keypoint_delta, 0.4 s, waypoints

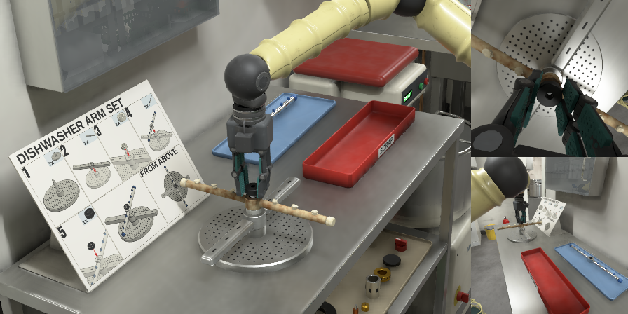R -8 771 1384, 0 100 0, 96 0 -29, 30. Camera 906, -3 46 89, 100 6 0

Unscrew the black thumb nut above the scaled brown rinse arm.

R498500501533501473471500524
